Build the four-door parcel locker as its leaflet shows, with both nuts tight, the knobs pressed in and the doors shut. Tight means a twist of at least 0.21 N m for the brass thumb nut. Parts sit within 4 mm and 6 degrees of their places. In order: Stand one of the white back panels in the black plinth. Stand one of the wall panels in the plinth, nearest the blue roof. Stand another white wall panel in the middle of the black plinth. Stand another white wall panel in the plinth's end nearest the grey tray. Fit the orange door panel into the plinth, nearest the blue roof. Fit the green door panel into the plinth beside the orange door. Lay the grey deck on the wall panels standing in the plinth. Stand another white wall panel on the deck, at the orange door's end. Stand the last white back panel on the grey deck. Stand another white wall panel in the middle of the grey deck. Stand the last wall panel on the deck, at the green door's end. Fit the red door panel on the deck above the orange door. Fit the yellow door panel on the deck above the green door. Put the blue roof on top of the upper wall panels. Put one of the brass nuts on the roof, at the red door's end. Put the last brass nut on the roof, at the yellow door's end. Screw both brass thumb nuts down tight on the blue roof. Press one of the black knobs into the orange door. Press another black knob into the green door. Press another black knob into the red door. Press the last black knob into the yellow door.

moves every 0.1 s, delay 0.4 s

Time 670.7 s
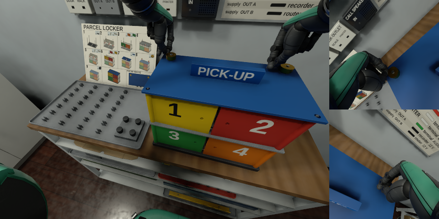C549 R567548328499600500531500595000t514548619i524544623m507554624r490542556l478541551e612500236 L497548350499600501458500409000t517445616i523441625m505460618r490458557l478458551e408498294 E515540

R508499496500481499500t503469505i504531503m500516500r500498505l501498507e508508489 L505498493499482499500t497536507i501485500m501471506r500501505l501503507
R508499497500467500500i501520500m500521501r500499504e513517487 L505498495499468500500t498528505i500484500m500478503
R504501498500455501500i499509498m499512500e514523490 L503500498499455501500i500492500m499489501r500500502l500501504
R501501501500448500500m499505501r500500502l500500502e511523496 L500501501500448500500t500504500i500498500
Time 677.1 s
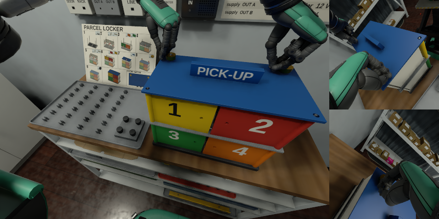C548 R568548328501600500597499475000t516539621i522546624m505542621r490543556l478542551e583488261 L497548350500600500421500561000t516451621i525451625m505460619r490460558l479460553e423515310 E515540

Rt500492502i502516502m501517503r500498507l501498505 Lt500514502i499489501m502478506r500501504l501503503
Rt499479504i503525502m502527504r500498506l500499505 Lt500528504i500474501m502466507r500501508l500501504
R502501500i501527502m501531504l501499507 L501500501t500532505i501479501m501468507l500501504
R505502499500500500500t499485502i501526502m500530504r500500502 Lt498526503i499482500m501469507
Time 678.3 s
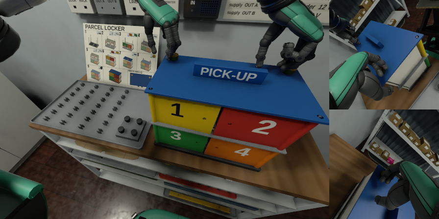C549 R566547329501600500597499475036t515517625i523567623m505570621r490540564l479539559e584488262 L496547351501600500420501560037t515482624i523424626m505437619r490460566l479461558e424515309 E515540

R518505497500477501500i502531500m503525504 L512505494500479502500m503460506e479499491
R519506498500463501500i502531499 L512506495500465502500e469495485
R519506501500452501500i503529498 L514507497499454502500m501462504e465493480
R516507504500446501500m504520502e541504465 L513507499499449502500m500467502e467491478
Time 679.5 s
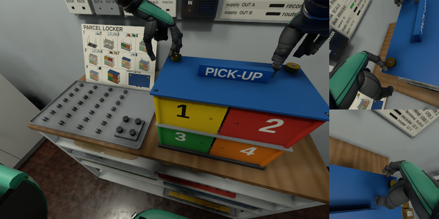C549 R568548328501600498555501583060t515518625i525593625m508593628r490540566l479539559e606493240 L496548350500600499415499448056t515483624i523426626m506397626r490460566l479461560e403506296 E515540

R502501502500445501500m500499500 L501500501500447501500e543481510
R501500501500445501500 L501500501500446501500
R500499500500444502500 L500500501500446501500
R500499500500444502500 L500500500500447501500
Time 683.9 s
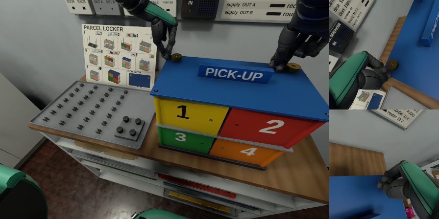C548 R568548329499600501582500557000t517554620i524547624m506545622r490540559l479540554e602492245 L498549350499600500414500449000t516451622i525452624m506452624r490459558l479459553e404506297 E515540

R500501500499524500500t503517490i495492496r499501499 L502500499499547499500r499499499
Ri496489494m500494497 L502499498499538500500l500500499
R500500499500502500500i498488494r500501499 L501500498499523500500
Rt504516490i496490495l500500499 L500499498499510501500r500500499
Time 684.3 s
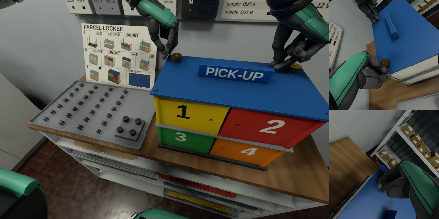C549 R568548329500600501599500489000t516556619i524546623m505542620r490541557l479541552e588488258 L497548351499600501402499520000t516449621i524451625m506453623r490458557l478458552e411513304 E515540

R499499499500500500500i495493497
Rm500495497
Rt504514491i497490494
Ri498488494
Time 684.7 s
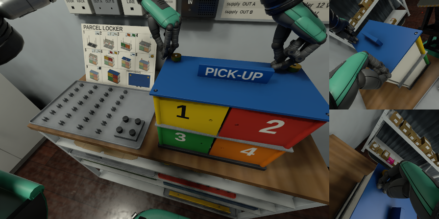C549 R568548329500600501597500474000t516558618i525545622m505541620r490542556l479541551e583490262 L498548351501600501420500561000t516449621i524451625m506453623r489457556l478458551e423516310 E515540

hold
L500500500
L500500501
hold
hold
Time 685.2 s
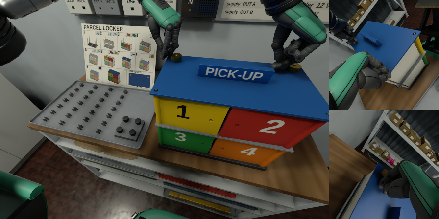C549 R568548329500600500597500475000t513557618i520546623m505539618r490543556l478541550e584490262 L498548350500600500421500561000t516449621i524451625m506453623r490457556l478458551e424516310 E515540

hold
Rt505513492i500490495m500498500l500500501 L500499499t503479488i495513494m499510494
Rt504499500i501500499m501509504r500499502 Lt501494496i498502498m500499499r500501502l501501502
Rt503475506i503519503m500526507r500498507l501498505 Lt499519503i501484502m500486502r500502507l501501503
Rt503465506i503526503m500535507r500498506l501498507 Lt499534504i501478501m501473503r500502506l500501505
Ri502524503m501531508 Lt499533504i500478501m501472503r500501507l500501504
Rr500500502l500500504 Li500486500m501470504r500501505
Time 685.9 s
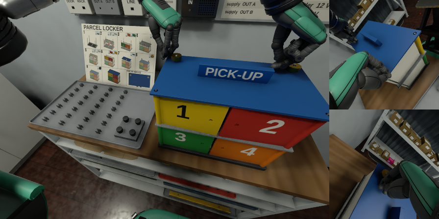C549 R568548329500600500597500475000t513557618i519546623m505539618r490543556l478541551e584490262 L498548351500600500421500561000t516449621i524451625m506453623r490457556l478458551e424516310 E515540

Rt501462510i502522506m501527511r500500502 L505500496i499492500m501469504r500501503l500500502
Rr500500502 Li499495499m501467504l500500502
Rm501526511r500500502 Li498496499m501465504r500500501
Rr500500502 Li499499500m501463504
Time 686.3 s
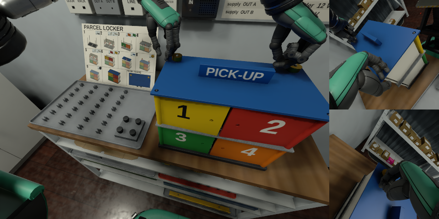C549 R568548329500600500597500475000t514557614i521548619m505544613r490540562l479539557e584490261 L497548351500600500420500561022t515475625i525431626m506444621r490459563l478460556e424516310 E515540

Li500501500m501468502l501500501
Lm501467503
Rt501462510 Lm501465504
Lm501465504l500501501
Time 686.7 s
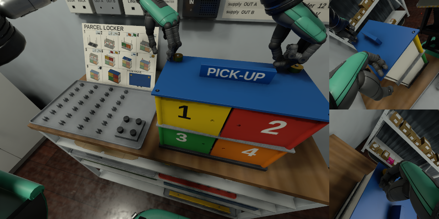C549 R568548329500600500597500475000t514557614i521548618m505544613r490540564l478540559e585490261 L497547351501600500420501560040t515482624i524423625m506432622r490460566l478460558e425516310 E515540

Lm501464504
Rt501463510 Lm501463503
hold
hold
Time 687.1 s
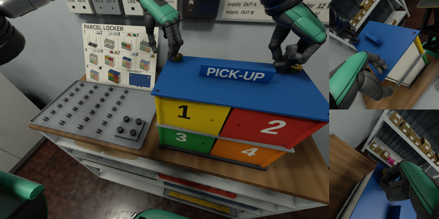C549 R568548329500600500597500475000t514557614i521548618m505544613r490540566l478540559e585490261 L497547352501600500420501560041t515483624i524424625m506429621r490460567l479460559e425516310 E515540

hold
Lm500464502
hold
hold
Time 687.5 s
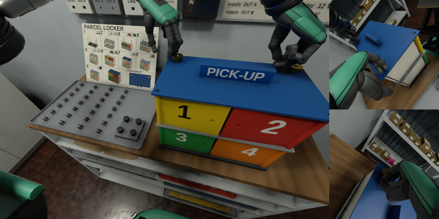C549 R568548329501600500597500475000t514556614i521548618m505544612r490540566l478540559e585490261 L496547352502600500420501560042t515483624i524424625m506428623r490460567l478461560e424516310 E515540

Lm500463502
hold
hold
hold
Lm501464502
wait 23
R504500498500497500500 L510506494500498502500
R503500498500486500500 L510506494500488502500e490497496
R503500499500473501500 L510506494500476502500e479495490
R503500499500459501500 L509506495500462502500e469494485
R505503499500450500500e532501470 L509507497500453502500m499465501e466494481
R505500502500446500500e536503465 L510507500500448502500e469489479
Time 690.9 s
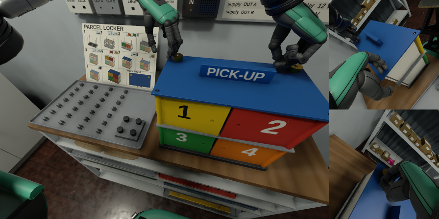C549 R568548329501600500597499478000t514556614i521548618m505544612r490540566l478540559e585490261 L496547352502600500418501557042t515483624i524424625m507428623r490460567l478461560e424516310 E515540

R505502502500446501500e539511465 L510508501500447501500i500496501m497469501e476485479
R503502501500445501500e540520465 L506505500500447501500i500489502m499508500e483482481
R501499500501445501500 L503503498500447500500i501484503m500526500e493477484
R500499499500445500500 L502501498500447500500m501527499
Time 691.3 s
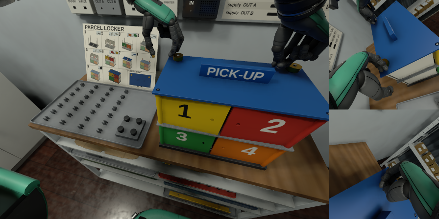C548 R568548329501600500593499536000t514556614i521548618m505544612r490540566l478540559e594489254 L497547351501600500400501506048t515482624i524430624m507410627r490460567l478461560e412513305 E515540

R500499499500446500500t500474506i501518503m501521507 L500499499501447500500i500499500m500517499
R500501500500447501500e521528483 L500500501501448501500i500503499e522469497
R502501501500448501500 L500500502501449501500m500503500
R502500501501448501500t500499500m500502500 L501500501501449501500i500502500e539470502
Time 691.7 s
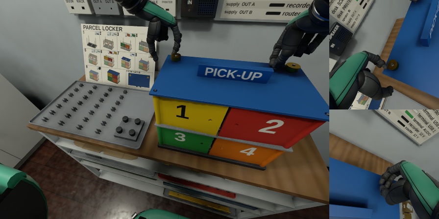C548 R568548329500600500542500591016t515532622i523565624m506563622r490540566l479540559e608495239 L497548351500600499422500437051t515482624i523422626m506412626r490460567l479461560e404506297 E515540

R502501501500448501500 L501500500500449500500
R501500501500447501500 L501499500500448500500e549478504
R500500501499446501500 L500500500500448501500
R499500501499445501500e486508536 L500500500500447502500
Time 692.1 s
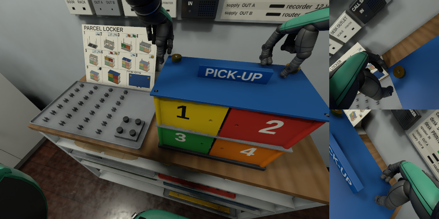C548 R568548329501600500469501595043t515517625i524576625m506575626r490540566l479540559e617506233 L498549351501600500483500402044t515482624i524423625m506423625r490460567l479461560e411495295 E515540

R500501501499446501500 L500501500500447501500
R500501503499454501500t492500499 L501500501500447501500e549503506
R501502505499465501500 L502501503500448501500t504500500
R501502505499480501500t488499500 L503501503500456501500t506501501
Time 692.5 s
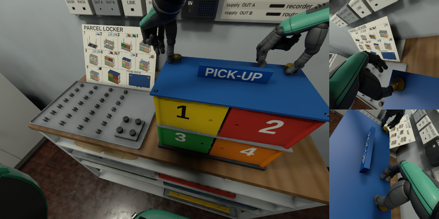C548 R568548329501600501413501549044t520517625i524576625m506576625r490540566l479540559e616513240 L498548351501600500552499415043t515482624i523424625m506424625r490460567l479461560e429487297 E515540

Rt486499500 L502501503500467500500t508503501
R500502503499498500500t484500500 L501502503500481500500t509504501
Rt483499499 Lt511506501
Rt482500499i501501500 Lt513506501
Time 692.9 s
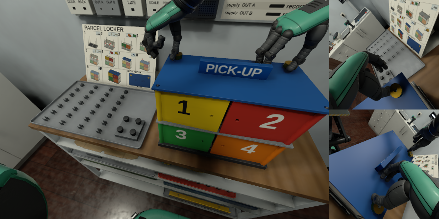C548 R568548329500600501400500493043t525518624i524576625m506576625r490540566l479540559e610515254 L498548351500600501596500470041t510480624i523424625m506424625r490460567l479461560e448488300 E515540

Rt481500498 Lt514507501
Rt487502499i502498500m500497500 Lt511500501i500503500m500503500
R500503504t492504500i502496500m500495500 L502502504499498500500t507497501i500505500m500505500
Rt494504500m500495500 Lt506497501i500505500m500505500
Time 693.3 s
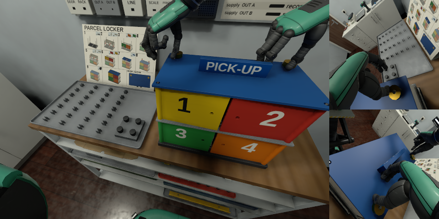C548 R568548329500600501400500491042t522518624i522575625m506576625r490540566l479540559e608515256 L498548350500600501600500492040t508479623i523424625m506424625r490460567l479461560e454491302 E515540

R500503504t494504500i501496500m500495500 L501502504t506497501i500505500m500505500
R500503504499498500500t493504500i500496500m500495500 Lt507496501i500505500m500505500
Rt493503500i500496500m500495500 Lt507496501i500505500m500505500
R499503504499501500500t494503500i500496500m500495500 L499502505500501500500t507495501i500505500m500505500
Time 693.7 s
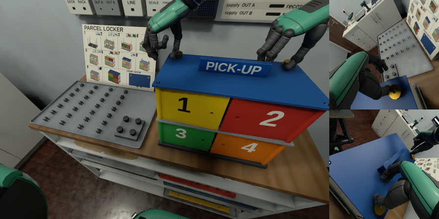C548 R568548329500600500400500491037t521520624i523572625m506573625r490540566l479540559e608515256 L498548350500600500600500492034t509477624i523428625m506427625r490460567l479461560e454491302 E515540

R500502504499511500500t496502500i500496500m500495500e505497491 L499501505500510500500t509494501i500505500m500505500
R501502503499524500500t497502500i500496500m500495500e512494480 L500501506500522500500t511493501i500505500m500505500
R502502502499539500500t497501501i500495500m500495500 L502501503500536500500t507496501i500506500m500505500e478488492
R501501499500549500500i500495500m500495500 L501501500500546500500t502495500i500506500m500505500
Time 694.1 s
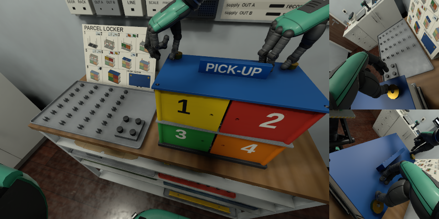C548 R568548329500600500401500490024t518528624i524568625m506566625r490540566l479540559e608515257 L498548350500600500600500492025t505474624i523434626m506433625r490460567l479461560e454491302 E515540

R501499497500554500500t500502501i500495500m500495500 L500499498500551500500t500495500i500506500m500506500
R500500498500555501500t500503501i500495500m500495500e513490463 L499499498500553500500t499495500i500506500m500506500e453496492
R499500500500555501500t500504500i500495500m500495500 L499500499501552500500t500495500i500506500m500506500
R498500500501554501500t500505500i500495500m500495500 L499500500501551499500m500503500
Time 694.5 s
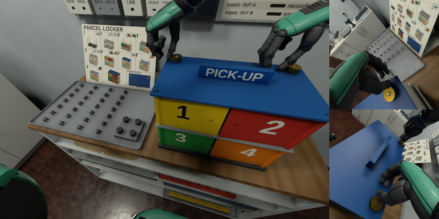C549 R568548330501600500404501528013t515533624i524562625m506560625r490540566l479540559e612514249 L498548351500600499590499457010t515465625i524440626m506440626r490460567l479461560e449488299 E515540

R498500500501554500500t500506500i500495500m500496500e495479489 L500500500500551499500t501491497i499506498m500505498r500499499l500500499e450516494
R499500500500555500500i500495500 L500500500500552499500t502480492i497510496m499510495r500500497l501500497
R500500500500555500500t501505499i499497499m500497499e481469510 L500500500500552499500t504470485i496515493m498515492
R500500500500556500500t502517493i498491496m499491495r500500498l500500499 L499500500500552499500t504472484i496515492m498513492r500500497l501499497
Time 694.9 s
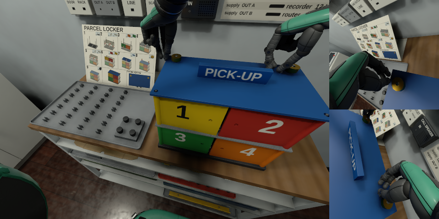C548 R568549330500600499450501586003t515536625i524556625m506554626r490540566l479540559e617510236 L498549351499600500538500408000t515459625i524447626m506447626r490460567l479461560e431487297 E515540

R500500501500556499500t504528486i496486494m499486492r500500497l500500497e468467526 L499499501500552499500r500500497l501500497
R500500501500556499500t504532483i496485493m499485491r500500497l501500497 L499499501500552499500t503476487i496514493m497512493r500500497l500500498
R500500501500556499500t504529484i496485493r500500497e459476535 L499500501499553499500t503475486i495515493m497513492r500500497l500500498
R500500501499556499500m500487492r500500497l501501498 L499500501499553499500m497512493r500500497l500500498
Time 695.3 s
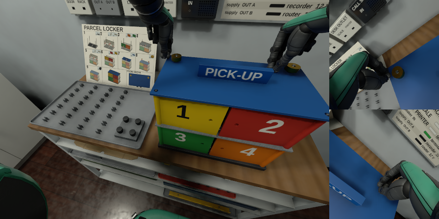C548 R568548329499600500522500598000t515541625i523551625m506551625r490540566l479540559e614501234 L498549350499600500467499406000t516452622i523450625m507451624r490460564l479461557e412495295 E515540

R501500501499556499500r500500497l500500498e457489537 L499500501499553499500t503477487l500499498e511519516
R500501500499554499500r500500497l500500498 L500500501499551499500t502480489i494510495m498511494r500499498
R500500499500540499500r500501497l500500498 L501499500499540499500t501482491i494508496m498510494l500499499
R500500499500523499500l500501498 L501500499499528499500t501483491m498509494r500499499l500499499
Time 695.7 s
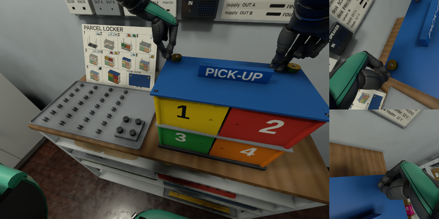C548 R568548329499600500584500555000t514547623i522551625m505548624r490540562l479540556e601490245 L498548350499600500412499452000t516451622i525451625m507451624r490460560l479461554e404506297 E515540

R501500499500513500500r500501498l500501498 L501499499499520499500t502480490i495513495m498511494r500499499
R500500499500511500500r500501498l500501498 L500499499499517500500t503477487i495515493m498512493r500499499
R500500500499510500500 L500500499500517500500t502480489r500499499e514498506
R499500500499509500500r499501499l500501499 L500501500500518500500t503482490i495511494m500508495r500499499
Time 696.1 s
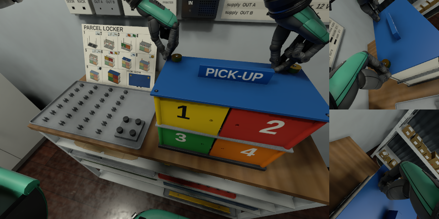C549 R568549329500600500600500494000t515547622i522551625m505548624r490541559l479540553e587488257 L498548350500600500401500513000t516451622i524450625m507451624r490459558l479460552e410513303 E515540

R500500500500506500500r499501499 L500500501500521500500t503482489i494510495m500505497l500499500
L500500500500524500500
L501499499500518500500i497513493r499499499l500499499
Rr500501500 Lt504483490i496511494
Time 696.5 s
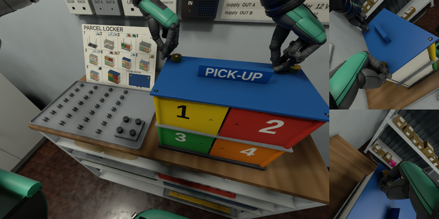C548 R568548329500600500598500479000t515549622i522550625m505547624r490542556l478541551e584489261 L498548350500600500407500537000t516444619i525455623m505458620r490458557l478459552e416514307 E515540

Lt503484491i495510496
Rt504522488 Lt503488493i497507497
Lt504489494i498510495
Lt504494496i499509495m500499501l500501501
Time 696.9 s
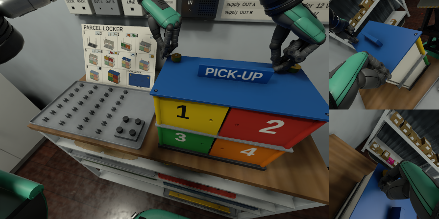C548 R568548329500600500597500475000t515551621i522549625m505547624r489543556l478542551e583489262 L498548350501600500421501561000t516439617i523457622m505460619r490457556l478458551e423515310 E515540

R500499499 Lt504492495i499510495m500500501r500500501
Rt504521488 Lt505489493i498511495m500501500
Rt504520488 Lt504488493m500502499
Lt503492495i496506497m500501499
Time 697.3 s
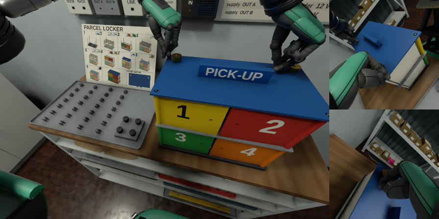C548 R568548329500600500597500475000t515552621i522550625m505547624r490543556l478542551e583489262 L498548350500600500421500561000t513439617i521454624m505461618r489457556l478458551e424515310 E515540

Rt504521488 Lt502494497i496505497m500499500
Rt504522487 Lt502495497
Lt503492495i496509496m500501500
Lt504489493i496510495m500503499
Li497511494m500502499r500500499
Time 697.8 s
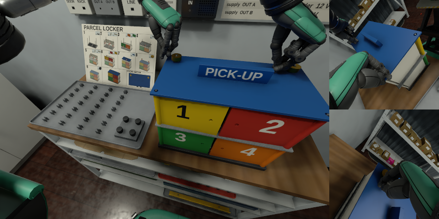C548 R568548329500600500597500476000t515552621i522551625m505547624r490543556l478542551e583489261 L498548350500600500421500561000t515438616i524456623m505461619r489457557l478459552e424515310 E515540

Lt503494496i497508495m500500501
Lt503494496i497506497m500501500r500501500
Lt504490494i497510496m500502499r501500500
Rt504521487 Li497509496r501500500
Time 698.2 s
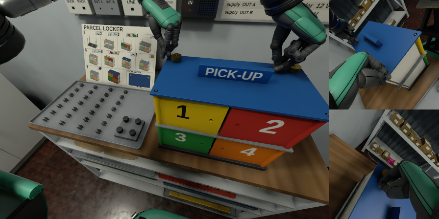C548 R568548329500600500597500476000t515552621i522551625m505547624r490543556l478542551e583489261 L498548350500600500420500561000t515438616i524456623m505461619r489457557l478459552e424515310 E515540

Rt503511493i499492496m500496496r500499501l500499501 Lt502501499i498502498m500495501r500500502l501500501
Rt501487502i501510500m501514501r500499504l501498505 Lt501524507i501486502m501478506r499500504l500500503
Rt501473504i502520501m501523502r501496507 Lt501536509i502472502m500469507r500502507l501502507
Rt500469505i501519501m501527503r500498508l500498507 Lt500543510i502469504m500464509r500501504
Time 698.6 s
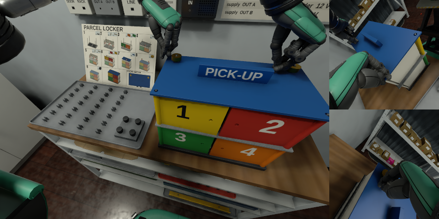C548 R568548329500600500597500476000t515552621i522551625m505547624r490543556l478542551e583489261 L498548350500600500420500561000t515437616i524455624m505461619r490457556l478459552e424515310 E515540

Rt499473503i500517500m501521502l500499504 Li502473504m501468509r500501502
Ri500513499m501520502 Lr500500502l500500502
Rt499494500i499512500m501519502r500500502l500500501 Lt499540511i501476504m501475509
Ri499511500m501517502r500500501 Lr500500502l500500501
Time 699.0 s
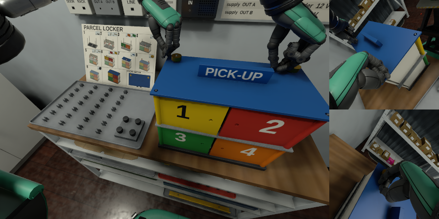C548 R568548329500600500597500476008t516537623i524563626m506558623r490540561l479540555e583489261 L498548350500600500420500561000t516438613i522451621m505456616r490459562l479460557e424515310 E515540

Ri499512501m501515502 Li501478505
Ri500512501m501516502 Li501477505m501476509r500501501
Ri500513501 Li501476505r500501501
Ri500513501m502516503 Lt500537512i501477506m501477510
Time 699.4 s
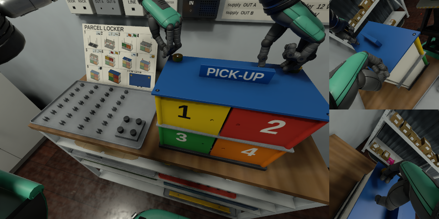C548 R567548329500600500597500476038t515518624i524571624m506572623r490540566l478539559e583489262 L498548350500600500420501561000t516441613i523449620m505451614r490459564l479461560e425515310 E515540

hold
Ri500513501m502516503
Ri500513500 Li501476506
Ri500513500m502516502 Li501478505
Ri500514500
Rm502516502 Lm501478510
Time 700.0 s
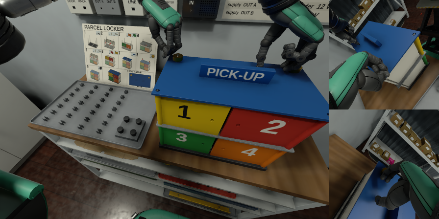C548 R567547329500600500597500476042t515517625i523574625m506575625r490540566l478539559e583489262 L498548350501600500420501561000t516441612i523448620m505450613r490460566l479461560e425515310 E515540

hold
hold
Ri500514500
Ri501515500
Rm502516502
hold
hold
Rm502516502
Ri500515501
Ri500516501
hold
hold
Ri500515499
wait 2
Rm502515501
